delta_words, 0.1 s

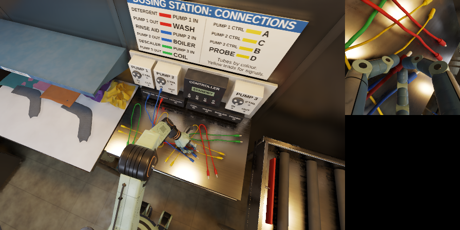R 106 965 297, 65 72 -26, 0 -34 -94, 10, tips 0 -14 146, 7 4 144, -14 8 147. Base. Camera 1909, -2 88 48, 100 2 0

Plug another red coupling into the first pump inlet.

R right 8 down 4 near 20 cw 7 close 10t500504498i500501500m506494497 B500500500
